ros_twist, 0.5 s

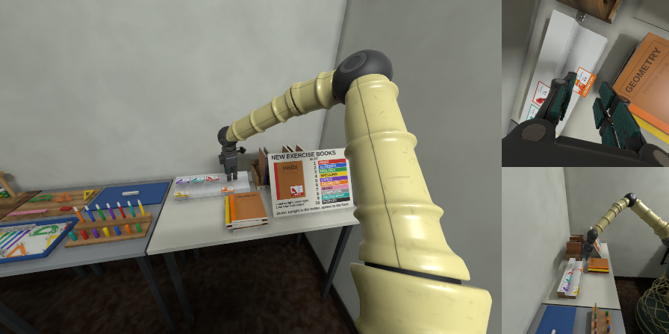R 860 -333 151, 29 -12 -95, -94 16 -30, 39. Base. Head -29 28. Camera 130 -45 606, 77 -43 -47, -48 -88 0

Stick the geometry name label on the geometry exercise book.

twist: {linear: {x: 0.010, y: 0.037, z: -0.096}, angular: {x: 0.05, y: -0.17, z: -0.24}}
gripper: {position: 0.039}
cmd_vel: {linear: {x: 0.000, y: 0.000}, angular: {z: 0.000}}
head: {pan: 0.00, tilt: 0.00}
